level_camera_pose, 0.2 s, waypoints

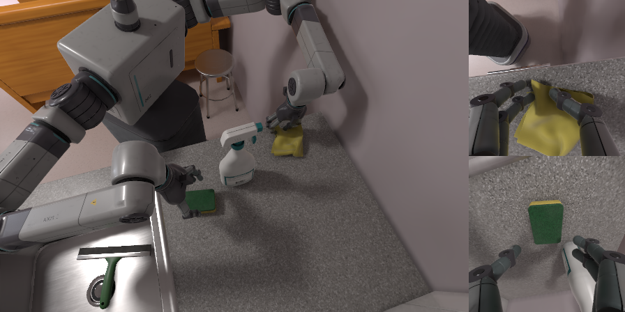R -108 599 199, 32 95 7, -10 -4 99, 81, tips 0 -50 145, 12 49 147, -12 48 147. L 165 673 470, -6 99 12, 99 4 11, 28, tips 0 12 145, 12 -40 147, -12 -26 148. Camera 1602, -1 88 47, 100 1 0
R473650300532595507490496599081t500500500i500500500m500500500 L541668367494599512599504511028t500500500i500500500m500500500

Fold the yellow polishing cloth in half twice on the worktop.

L542669368495599513599504511026t500501501m500507499
